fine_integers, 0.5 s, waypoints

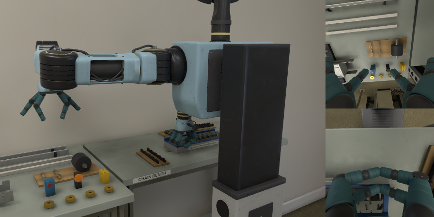R 291 -34 29, 0 0 -100, 0 100 0, 0, tips 19 -5 108, 19 5 108, -19 5 108, -19 -5 108. L 372 475 221, 0 0 -100, -11 -99 0, 112, tips 19 92 115, 19 -92 115, -19 -32 131, -19 31 132. Base. Camera -739 708 483, 83 -51 -22, -52 -85 1
29126,-3431,2898,-6,-31368,6,0,1858,-457,10781,1857,521,10815,-1857,493,10798,-1857,-493,10838,37166,47457,22091,-31367,1654,63,11170,1857,9229,11474,1857,-9169,11497,-1857,-3228,13115,-1857,3120,13154,0,0,0

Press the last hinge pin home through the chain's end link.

30150,-3409,2864,-33,-31374,15,0,1859,412,10044,1857,-795,9646,-1857,-823,9652,-1857,805,9660,37108,47453,22110,-31367,1655,63,11170,1857,9204,11465,1857,-9145,11493,-1857,-3155,13095,-1857,3126,13148,-8,48,0
